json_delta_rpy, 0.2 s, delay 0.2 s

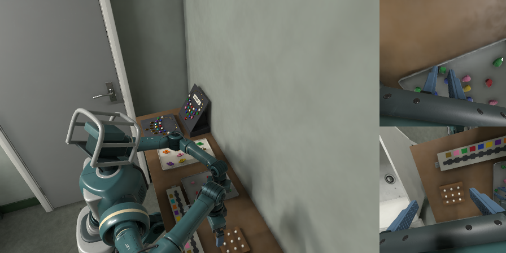R 353 -326 237, 0 0 -100, 0 100 0, 110. L 488 -68 28, 0 0 -100, -82 58 -1, 22. Base. Camera 157 -792 1124, 21 75 -63, 95 -31 -5

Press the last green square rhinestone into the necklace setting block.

{"left": {"position": {"x": -8.4, "y": 5.7, "z": -0.5}}}
